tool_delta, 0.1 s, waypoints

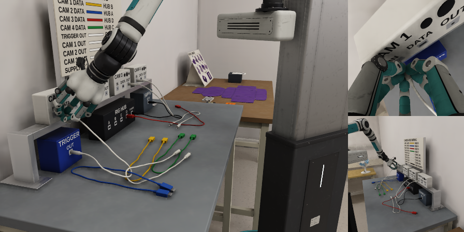R -302 233 793, -67 73 14, 69 68 -25, 12, tips 0 -13 142, 10 -4 141, 11 10 143, -11 10 143, -10 -3 141. Base. Camera 401, 0 29 96, 100 0 0

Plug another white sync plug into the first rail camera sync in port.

R500495504503501501489t500501500i500501499m493496496r506496496l503501498 B501500500
